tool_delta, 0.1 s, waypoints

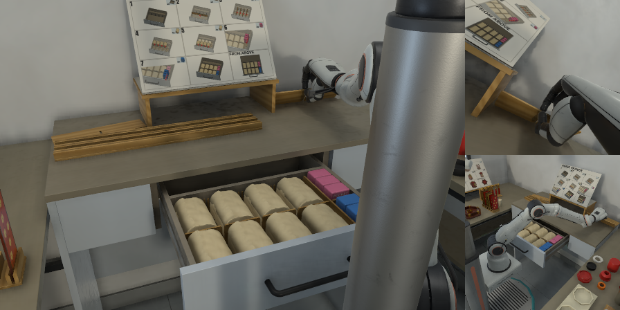R 242 400 1288, -22 71 67, -12 -70 71, 0, tips 24 56 154, 26 77 156, 9 64 90, -14 61 80, -31 60 73. Base. Camera 583, -1 44 90, 100 1 0

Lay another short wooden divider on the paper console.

R500498502501500500501t501504498i501496498m500500500r499500499l501500500 B500500500
